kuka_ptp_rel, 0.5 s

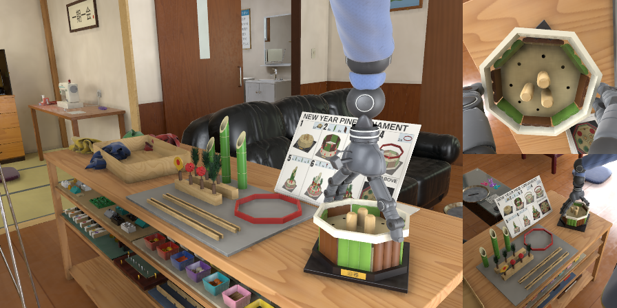R joints 80 57 -115 81 -57 -2 49, 735 -576 106, 0 -1 -100, 40 92 -1, 152, tips 0 -109 165, 15 109 166, -15 109 166. Torso joints 933. Camera -20 -967 476, 66 71 -25, 73 -69 -4

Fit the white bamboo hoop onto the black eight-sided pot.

PTP_REL {A1 -2.49, A2 -1.13, A3 0.18, A4 -2.16, A5 2.02, A6 -0.05, A7 -0.71}
GRIP(151.8)
